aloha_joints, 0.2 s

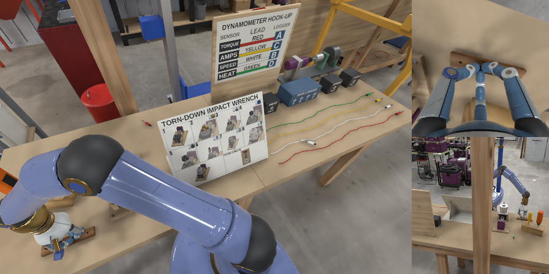R joints -50 49 15 85 -16 48 -5, 331 464 28, 1 0 -100, 25 97 0, 4, tips 0 -10 146, 10 6 146, -8 4 147. Torso joints 592. Base. Camera 11 121 732, 59 -25 -77, -39 -92 0
[-0.871, 0.850, 0.265, 1.482, -0.275, 0.841, -0.086, 0.03, 0.000, -0.010, 0.146, 0.010, 0.006, 0.146, -0.008, 0.004, 0.147, 0.592, 0.000, 0.000, 0.000]

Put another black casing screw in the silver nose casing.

[-0.872, 0.852, 0.264, 1.482, -0.275, 0.840, -0.086, 0.00, 0.000, -0.006, 0.144, 0.005, 0.002, 0.143, -0.002, 0.001, 0.143, 0.592, 0.000, 0.000, 0.000]
